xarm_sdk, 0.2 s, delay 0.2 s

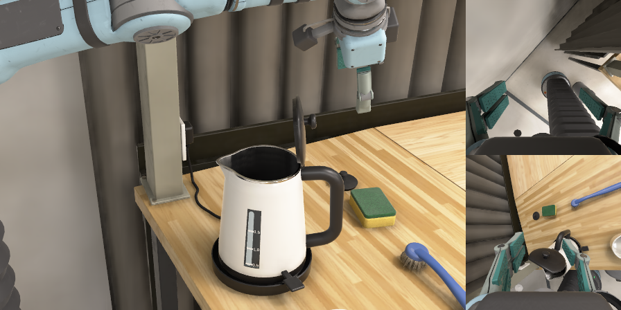R 392 -656 1287, 55 8 -83, -72 -46 -53, 70. L 551 212 1298, 0 0 -100, 0 -100 0, 120. Camera -447 -845 1654, 78 36 -51, 42 -91 0
right.set_servo_cartesian([392.0, -655.8, 1287.0, -147.6, -11.3, -64.4])
right.set_gripper_position(494)
left.set_servo_cartesian([551.3, 211.8, 1298.1, -180.0, 0.0, 0.0])
left.set_gripper_position(850)

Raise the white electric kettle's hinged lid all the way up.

finish()
